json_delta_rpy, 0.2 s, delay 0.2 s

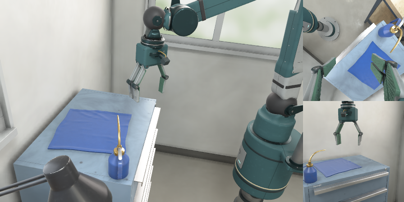R 665 249 235, 0 -2 -100, 71 70 -2, 127. Camera 550 1191 718, 9 -87 -48, -98 -15 9

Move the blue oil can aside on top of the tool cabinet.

{"arm": {"position": {"x": 12.1, "y": 46.8, "z": -1.5}, "rotation": {"roll": -0.4, "pitch": -0.2, "yaw": -4.1}, "grip": 0.73}}
